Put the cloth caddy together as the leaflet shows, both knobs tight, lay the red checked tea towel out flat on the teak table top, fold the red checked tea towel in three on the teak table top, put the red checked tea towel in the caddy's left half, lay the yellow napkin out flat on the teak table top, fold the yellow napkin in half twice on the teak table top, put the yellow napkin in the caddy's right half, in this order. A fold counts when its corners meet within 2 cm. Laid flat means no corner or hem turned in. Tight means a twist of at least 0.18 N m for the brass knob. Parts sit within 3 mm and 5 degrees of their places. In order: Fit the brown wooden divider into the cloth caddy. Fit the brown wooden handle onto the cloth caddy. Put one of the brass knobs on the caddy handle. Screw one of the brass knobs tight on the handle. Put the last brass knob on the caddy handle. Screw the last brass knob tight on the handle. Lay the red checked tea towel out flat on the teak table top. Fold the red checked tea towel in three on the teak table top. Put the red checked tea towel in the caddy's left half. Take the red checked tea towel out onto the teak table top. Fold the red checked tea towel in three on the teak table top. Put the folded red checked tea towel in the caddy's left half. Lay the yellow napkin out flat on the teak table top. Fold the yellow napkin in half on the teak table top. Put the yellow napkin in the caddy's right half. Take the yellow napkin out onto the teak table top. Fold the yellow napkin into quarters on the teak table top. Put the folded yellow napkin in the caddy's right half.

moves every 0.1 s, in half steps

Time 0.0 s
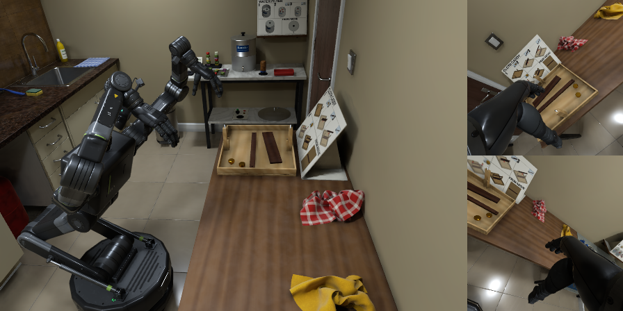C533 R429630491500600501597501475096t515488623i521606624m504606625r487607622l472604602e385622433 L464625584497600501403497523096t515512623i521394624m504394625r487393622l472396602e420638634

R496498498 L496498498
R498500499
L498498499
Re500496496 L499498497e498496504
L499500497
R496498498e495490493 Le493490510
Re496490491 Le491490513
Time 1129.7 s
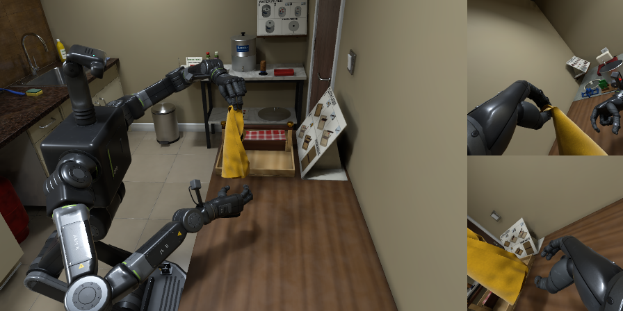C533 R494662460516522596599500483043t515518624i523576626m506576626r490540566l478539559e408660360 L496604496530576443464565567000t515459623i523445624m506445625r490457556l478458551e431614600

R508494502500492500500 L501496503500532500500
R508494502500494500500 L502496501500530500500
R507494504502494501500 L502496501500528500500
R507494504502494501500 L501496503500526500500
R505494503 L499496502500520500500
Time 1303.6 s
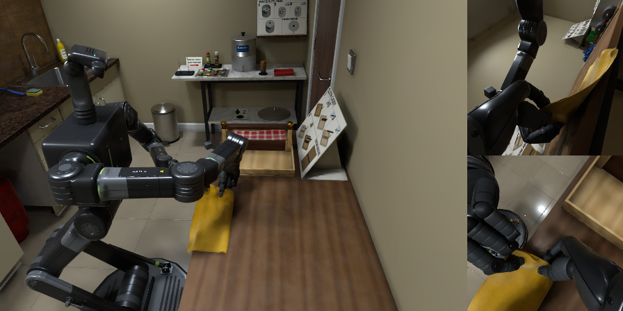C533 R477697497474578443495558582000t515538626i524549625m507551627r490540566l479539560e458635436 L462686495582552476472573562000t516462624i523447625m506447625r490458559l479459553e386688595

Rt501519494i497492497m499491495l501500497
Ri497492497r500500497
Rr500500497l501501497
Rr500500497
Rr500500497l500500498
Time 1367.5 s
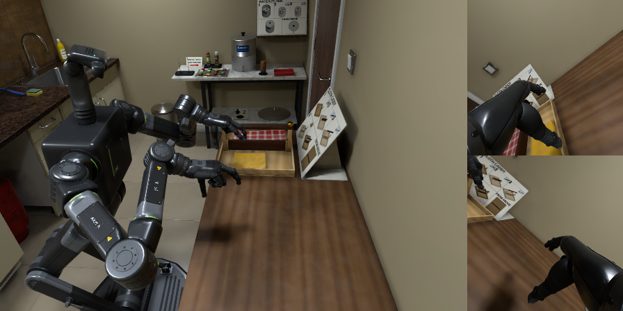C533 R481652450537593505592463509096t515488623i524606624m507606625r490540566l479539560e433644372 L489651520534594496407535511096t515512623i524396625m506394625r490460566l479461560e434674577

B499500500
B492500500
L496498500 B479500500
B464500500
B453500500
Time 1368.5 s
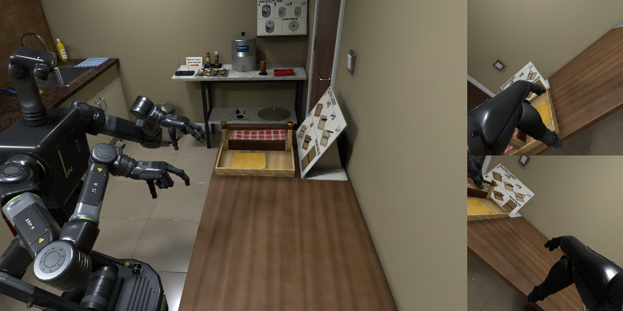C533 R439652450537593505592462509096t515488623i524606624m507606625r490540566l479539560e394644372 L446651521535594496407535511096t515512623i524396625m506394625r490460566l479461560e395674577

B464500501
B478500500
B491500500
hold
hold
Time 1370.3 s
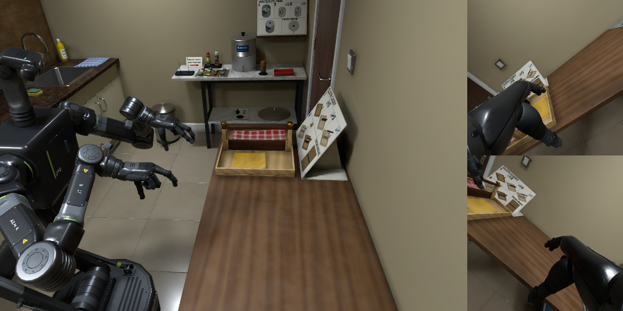C533 R432652450537593505592463509096t515488623i524606624m507606625r490540566l479539560e383644372 L439651521534594496407535511096t515512623i524396625m506394625r490460566l479461560e384674577

hold
hold
hold
hold
hold
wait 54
done
